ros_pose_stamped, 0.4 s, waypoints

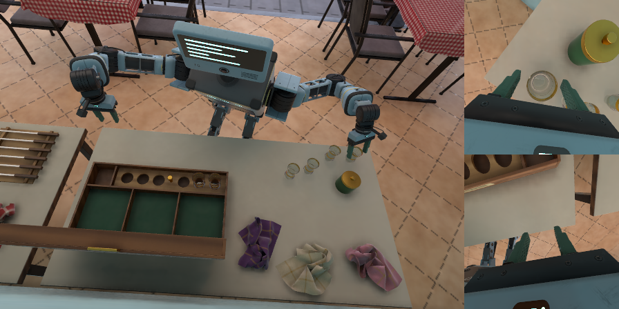R 492 -392 203, 0 0 -100, 29 -96 0, 50. L 165 658 78, 32 28 -91, 66 -75 0, 81. Base. Camera 926 247 1022, -49 -12 -86, -34 94 6
right_pose: {position: {x: 0.4917, y: -0.3916, z: 0.2031}, orientation: {x: -0.989, y: -0.148, z: 0.002, w: 0.001}}
right_gripper: {position: 0.0498}
left_pose: {position: {x: 0.1652, y: 0.6578, z: 0.0781}, orientation: {x: -0.913, y: -0.345, z: -0.203, w: 0.076}}
left_gripper: {position: 0.0809}
base: {forward: 0.0000, left: 0.0000, turn_left: 0.000}

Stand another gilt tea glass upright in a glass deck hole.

right_pose: {position: {x: 0.4915, y: -0.3915, z: 0.2029}, orientation: {x: -0.989, y: -0.148, z: 0.002, w: 0.001}}
left_pose: {position: {x: 0.1650, y: 0.6577, z: 0.0764}, orientation: {x: -0.913, y: -0.345, z: -0.203, w: 0.076}}
left_gripper: {position: 0.0749}
